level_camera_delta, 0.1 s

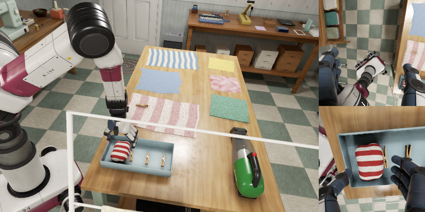R -115 724 653, 3 100 3, 99 -2 -14, 79, tips 0 -50 145, 23 47 147, 0 47 147, -23 47 147. L -353 214 1107, -20 96 19, 96 23 -15, 126, tips 0 76 145, 23 -74 147, 0 -74 147, -23 -74 147. Camera 813, 4 62 78, 100 -7 0

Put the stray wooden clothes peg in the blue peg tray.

R500491500500500500501t500500500i500500500m500500500 L500500500
